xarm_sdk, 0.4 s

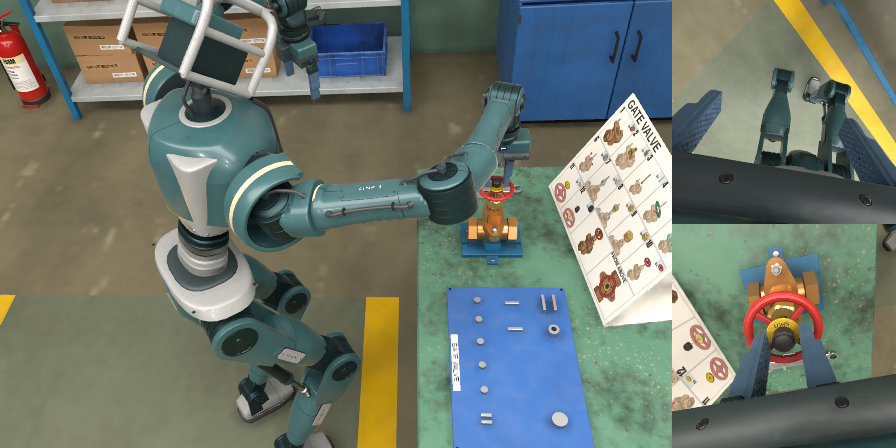R 519 -289 190, 0 0 -100, -82 58 0, 28. L 314 161 287, 0 0 -100, 0 -100 0, 110. Base. Camera -250 -1054 1196, 31 62 -72, 84 -53 -9
right.set_servo_cartesian([519.4, -289.3, 189.6, 180.0, 0.0, -125.4])
right.set_gripper_position(217)
left.set_servo_cartesian([313.6, 160.7, 286.6, -180.0, -0.1, 0.1])
left.set_gripper_position(850)
base.move(0.0, 0.0, 0.0)

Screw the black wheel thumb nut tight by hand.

right.set_servo_cartesian([519.7, -289.6, 189.1, 179.9, 0.0, -81.1])
base.move(-0.2, -0.1, 0.0)
